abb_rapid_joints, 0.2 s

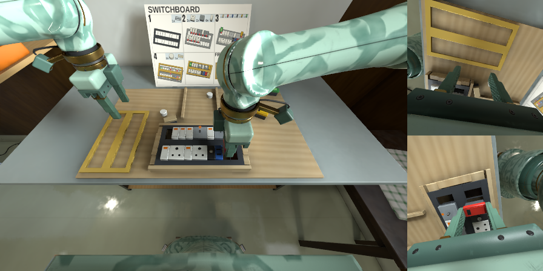R joints 125 26 -100 123 132 -96 33, 409 -66 886, 0 -1 -100, -100 0 0, 44. L joints 128 51 -103 108 140 -109 1, 513 242 927, 0 0 -100, 100 0 0, 60. Torso joints 177. Base. Head 0 54. Camera 216 0 1198, 58 0 -81, 0 -100 0
T_ROB_R: MoveAbsJ [124.9,25.6,-100.3,122.8,131.9,-95.6,33.2], vmax, fine, tool0;
T_ROB_R: g_MoveTo 43.9;
T_ROB_L: MoveAbsJ [128.4,50.6,-102.7,108.2,139.5,-109.2,1.2], vmax, fine, tool0;
T_ROB_L: g_MoveTo 59.9;
Set_torso [177.1];
Set_base [0.0,0.0,0.0];
Set_head [0.0,54.4];

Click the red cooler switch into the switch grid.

T_ROB_R: MoveAbsJ [124.1,25.5,-100.7,123.0,130.6,-95.1,33.4], vmax, fine, tool0;
T_ROB_R: g_MoveTo 34.9;
Set_base [-0.1,-0.1,0.0];
